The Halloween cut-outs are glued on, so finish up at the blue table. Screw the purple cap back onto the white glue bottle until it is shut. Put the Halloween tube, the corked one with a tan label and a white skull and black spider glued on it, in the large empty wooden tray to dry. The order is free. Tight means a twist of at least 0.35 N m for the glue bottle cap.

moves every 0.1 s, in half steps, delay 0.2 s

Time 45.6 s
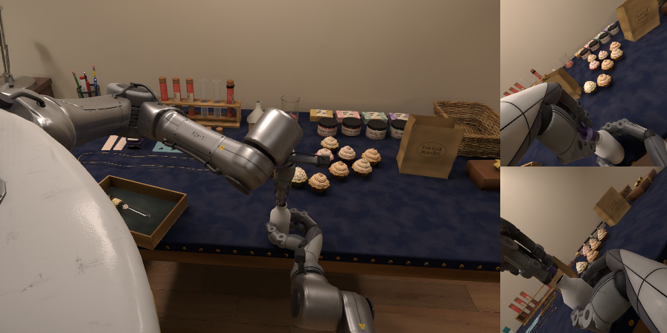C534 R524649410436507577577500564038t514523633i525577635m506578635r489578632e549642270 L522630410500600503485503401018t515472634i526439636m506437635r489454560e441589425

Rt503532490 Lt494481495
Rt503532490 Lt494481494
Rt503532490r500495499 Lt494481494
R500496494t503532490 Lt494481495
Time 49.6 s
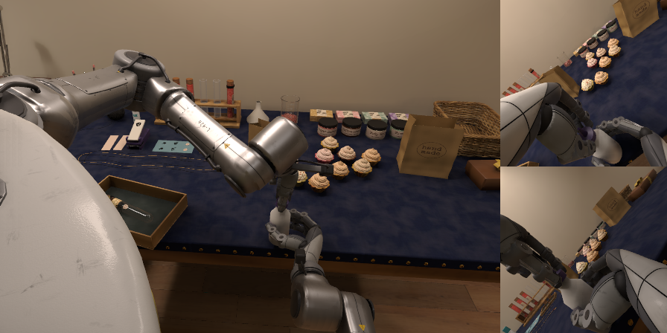C534 R524649409436507577577500564038t514523634i525577635m507577635r489578631e549642270 L524634409498600503485503401018t515473634i526439635m506438635r489454560e446573429

Rt501532490 Lt494480494
Rt501532491 Lt494481494
Rt501532491 Lt494481494i498510496m500507496
Rt501532491 L500496498500502500500t495476493i497513495m500510495
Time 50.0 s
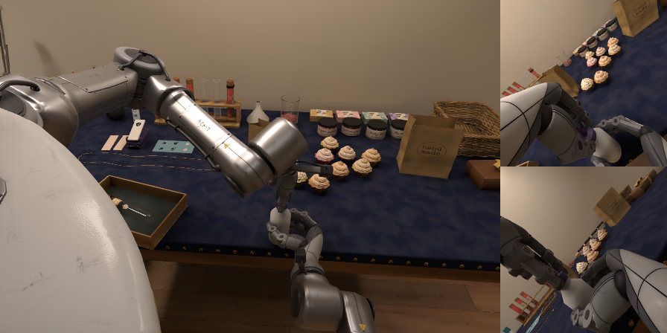C534 R524648409436507577577500564038t514523634i525577635m507577635r489578631e549641270 L523634409498600503485503401018t515472634i526439636m507437636r489454560e446572429

Rt501531490 L498498498500508500500t495474492
Rt501531490 L498498496500516500500t495474492
Rt501532490 L498498496500522498500t495474492
Rt501531491 L500498498500526498500t495474492
Rt501531491 L500498498500532500500t494474492e472482506
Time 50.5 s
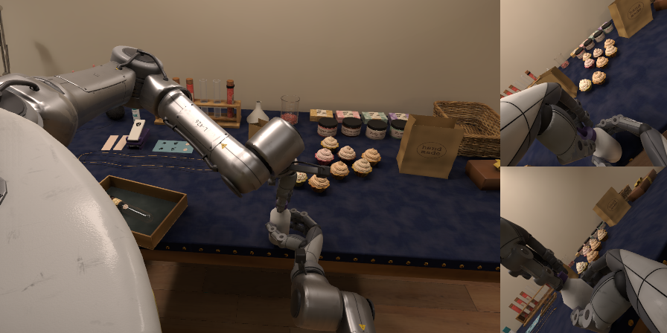C534 R524648409436507577577500564038t514523634i525577635m507577635r489578631e549642270 L523634409498600503479503402018t515472634i526439636m507437635r489454560e444572429

Rt501531491 L500498496500536500500t494474492
Rt501532491 L500498496500536498500t494474492
Rt501532490 L500496496498536498500t494474492
Rt501531490 L500498498498536500500t494474492
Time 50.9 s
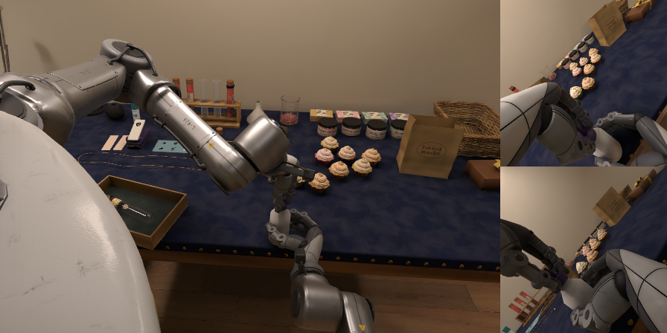C534 R524649409436507577577500564038t514523634i525576635m507577635r489578631e549642270 L523635409499600504458503409018t515472634i526439636m507437635r489454560e438569430

Rt501531490 L500498498500536498500t494475492
Rt501531491 L500498496500536498500t494474492e466484500
Rt501531491e502494502 L500498496498536498500t494474492
Rt501531491 L500498496498536498500t494475492
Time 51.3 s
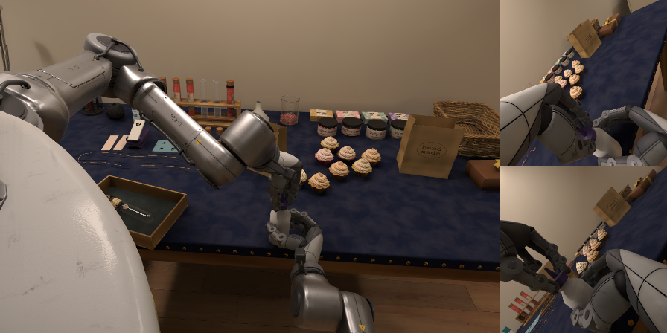C534 R524649409436507577577500564038t514523634i525577635m507577635r489578631e549642270 L523635409500600503438502421018t515472634i526439636m507437635r489454560e431567431

Rt501531491 L500500498498536500500t494475492
Rt501531491 L500496500500536500500t494475492
Rt501531491 L500498498500536498500t494475492
Rt501531491 L500498498498536498500t494475492e478480499
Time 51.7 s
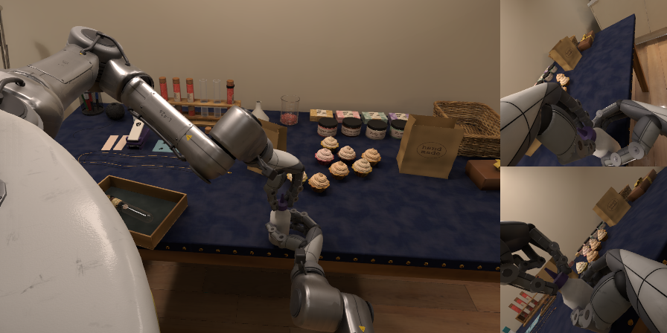C534 R524649409436507577577500564037t514523634i525576635m507577635r489578631e549642270 L523635409501600502418502443018t515472634i526439636m507437635r489454560e424563431

Rt501531491 L500498496498536498500t494475492
Rt501531491 L500498496498536498500t493475492
Rt501531491 L500498498498536500500t493475492
Rt501531491r500494498 L500498498500536500500t493475492
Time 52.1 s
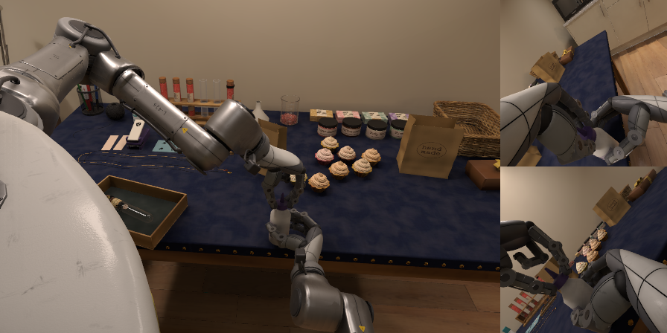C534 R524649409436507577577500564037t514523634i525576635m507577635r489578631e549642270 L523635409502600502406503466018t515472634i526439636m507437635r489454560e419560431

Rt500531491 L500498496500536500500t493475492
Rt500531491 L498498498498536500500t493475492
Rt500531491r501495499 L498498498498536500500t493475492e512462501
Rt500531491e504494502 L500500498498536500500t493475492
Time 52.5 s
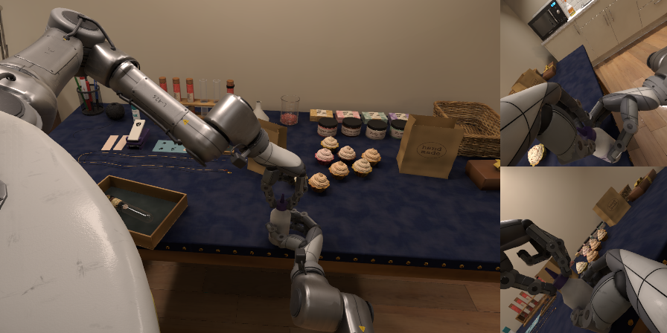C534 R524649409436507577577500564037t514523634i525576635m507577635r489577631e549642270 L523635409502600501400502492018t515472634i526439636m507437635r489454560e418555431

Rt500531490 L500498496500534498500t493475492e526456500
Rt500531491r500495499e500510500 L500500496500528500500t493475492
Rt500531491 L500496498500524500500t493475492
Rt500531491 L500500498498518500500t493475492
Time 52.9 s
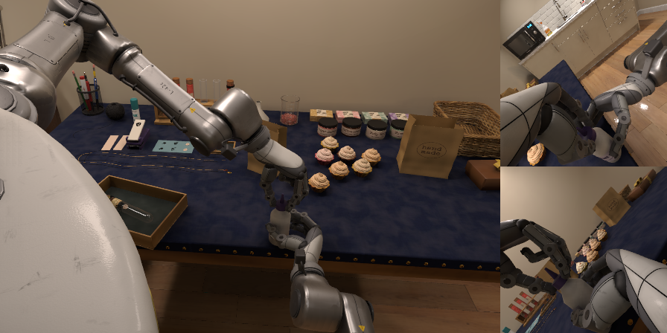C534 R524649409436507577577500564037t514523634i525576635m507577635r490577631e549641270 L523635409503600499402503518018t515472634i526439636m507437635r489454560e420547430

Rt500531491 L500496498500510500500t493475492
Rt500531491 Lt493475492
Rt500531491 Lt493475492
Rt500531491 Lt492475492
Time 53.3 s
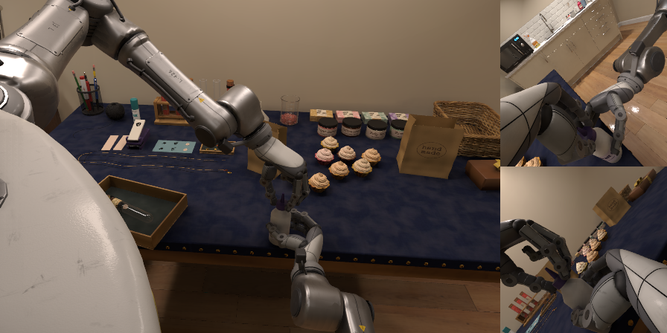C534 R524649409436507577577500564037t514523634i525576635m507577635r489577631e549642270 L523635409503600498405504531018t515472634i526439636m507437635r489454560e424540430

Rt500531491 Lt492475492
Rt500531491 L500498496500504500500t492475492
Rt500531491 L500500496500510500500t492475492
Rt500531491 L498500496500516500500t492475492
Rt500531491 L498500498500522500500t492475492e538464494
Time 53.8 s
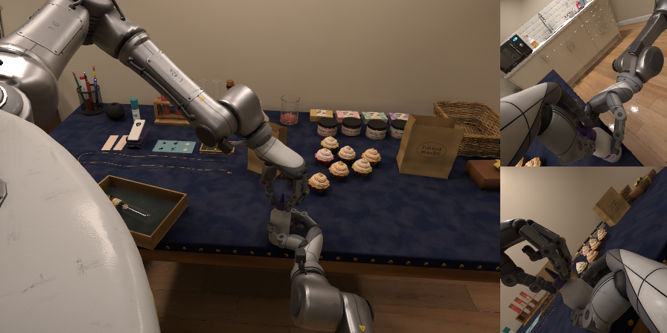C534 R524649409436507577577500564037t514523634i525576635m507577635r489577631e549642270 L523635409503600498405503532018t515472634i526439636m507437635r489454560e425539430

Rt500531491 L498500498500528500500t492475492
Rt500531491 L500500494500534502500t492475492
Rt500531491 L499500492500538502500t492475492i497514494
Rt500531491 L498500494500540500500t492475492
